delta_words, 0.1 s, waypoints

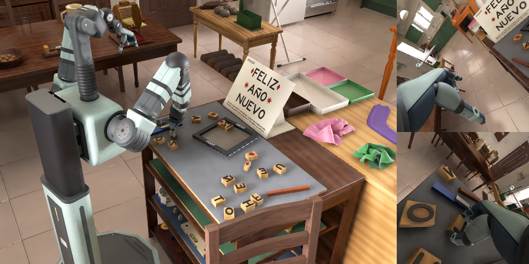R -114 1076 1611, 0 100 0, -22 0 98, 24, tips 13 13 104, 13 63 105, 5 36 59, -8 34 52. L -322 776 1865, 0 100 0, -70 0 -71, 60, tips 13 11 103, 13 -88 104, 5 -37 62, -8 -34 55. Base. Camera 1108, 0 55 83, 100 0 0

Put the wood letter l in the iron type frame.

R up 12 away 1 cw 1 close 15t501514498i501488498m500500497r500500498 L right 0 tipaway 0 open 1t500500500i500499500m500500500r500500500 B500500500
